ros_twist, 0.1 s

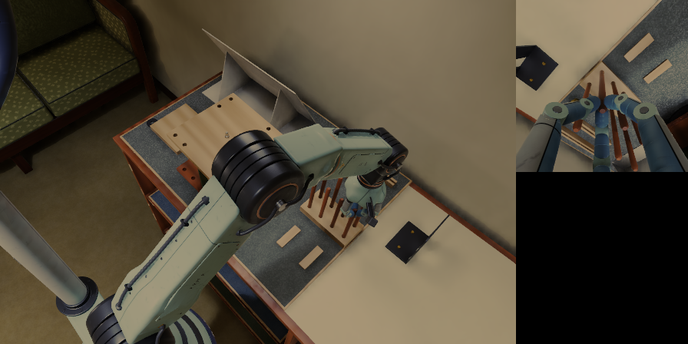R 562 -87 1013, 0 0 -100, -26 96 0, 7, tips 0 -11 146, 11 6 147, -10 5 147. Base. Camera 62 -248 1876, 38 40 -83, 73 -69 0

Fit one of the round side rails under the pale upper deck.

twist: {linear: {x: -0.015, y: 0.017, z: 0.135}, angular: {x: 0.00, y: 0.00, z: 0.00}}
gripper: {position: 0.000}
thumb: {thumb_x: 0.000, thumb_y: 0.000, thumb_z: 0.000}
index: {index_x: 0.000, index_y: 0.000, index_z: 0.000}
middle: {middle_x: 0.000, middle_y: 0.000, middle_z: 0.000}
cmd_vel: {linear: {x: 0.000, y: 0.000}, angular: {z: 0.00}}
